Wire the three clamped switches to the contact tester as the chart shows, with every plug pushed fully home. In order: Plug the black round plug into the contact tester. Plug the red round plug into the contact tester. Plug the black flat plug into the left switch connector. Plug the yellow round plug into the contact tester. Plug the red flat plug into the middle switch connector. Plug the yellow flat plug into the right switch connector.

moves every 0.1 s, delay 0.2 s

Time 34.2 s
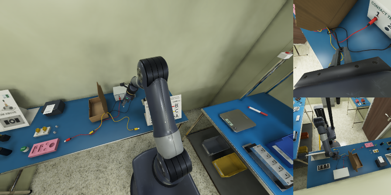C547 R459657380447583484502520598013e511553330

R543502531508488509500
R546505528505491508500
R545507523503494507500
R544508520503496506500
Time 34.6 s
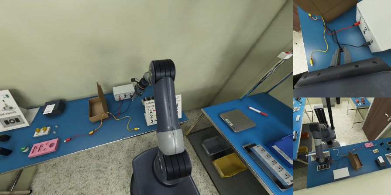C547 R477658394440578483479505598013e523561340

R539509515502498504500
R535509511501499502500
R527507508
R519506507
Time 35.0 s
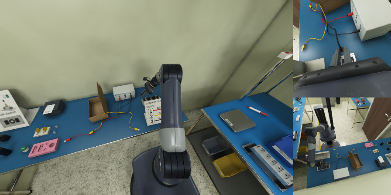C547 R495662403435574482473500596013e533569346

R511505505
R506503503
R502501501
hold
